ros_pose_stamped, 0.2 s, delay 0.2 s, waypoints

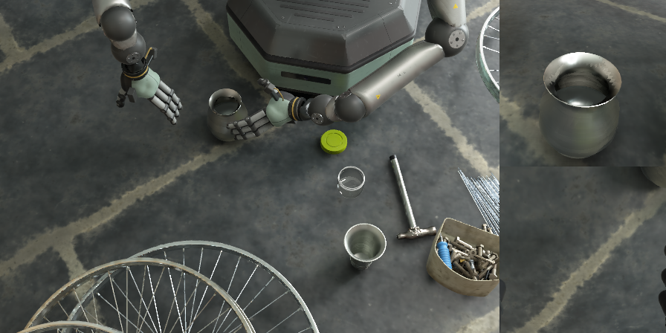R 520 -354 226, 0 0 -100, 0 100 0, 126, tips 0 -75 145, 23 74 147, 0 74 147, -23 74 147. L 410 -128 142, -16 -89 -42, -98 18 0, 126, tips 0 87 138, 23 -84 140, 0 -84 140, -23 -84 140. Camera 1377 206 1587, -47 -17 -86, -25 97 -6
right_pose: {position: {x: 0.5202, y: -0.3539, z: 0.2257}, orientation: {x: 0.000, y: -1.000, z: -0.001, w: 0.001}}
right_gripper: {position: 0.1261}
right_thumb: {thumb_x: 0.0000, thumb_y: -0.0753, thumb_z: 0.1451}
right_index: {index_x: 0.0230, index_y: 0.0736, index_z: 0.1467}
right_middle: {middle_x: 0.0000, middle_y: 0.0736, middle_z: 0.1467}
right_ring: {ring_x: -0.0230, ring_y: 0.0736, ring_z: 0.1467}
left_pose: {position: {x: 0.4097, y: -0.1279, z: 0.1421}, orientation: {x: 0.541, y: -0.646, z: 0.345, w: 0.414}}
left_gripper: {position: 0.1261}
left_thumb: {thumb_x: 0.0000, thumb_y: 0.0871, thumb_z: 0.1376}
left_index: {index_x: 0.0230, index_y: -0.0841, index_z: 0.1405}
left_middle: {middle_x: 0.0000, middle_y: -0.0841, middle_z: 0.1405}
left_ring: {ring_x: -0.0230, ring_y: -0.0841, ring_z: 0.1405}

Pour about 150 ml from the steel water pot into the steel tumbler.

right_pose: {position: {x: 0.5203, y: -0.3535, z: 0.2262}, orientation: {x: 0.000, y: -1.000, z: 0.000, w: 0.000}}
left_pose: {position: {x: 0.4051, y: -0.1702, z: 0.0671}, orientation: {x: 0.542, y: -0.646, z: 0.345, w: 0.413}}
left_thumb: {thumb_x: 0.0000, thumb_y: 0.0811, thumb_z: 0.1416}
left_index: {index_x: 0.0230, index_y: -0.0785, index_z: 0.1439}
left_middle: {middle_x: 0.0000, middle_y: -0.0785, middle_z: 0.1439}
left_ring: {ring_x: -0.0230, ring_y: -0.0785, ring_z: 0.1439}
